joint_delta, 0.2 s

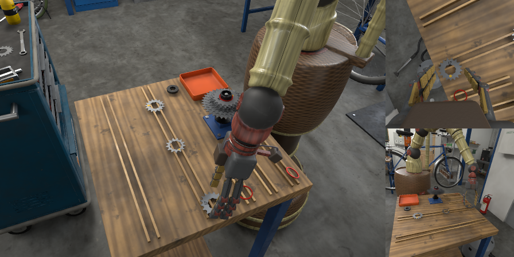R joints -19 27 35 79 -17 29 74, 673 174 42, 21 -8 -97, -66 -75 -8, 82. Torso joints 255. Base. Camera 1000 391 668, -51 -48 -71, -71 71 3

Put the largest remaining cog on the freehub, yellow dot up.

R500504503498497495503500 B500500500
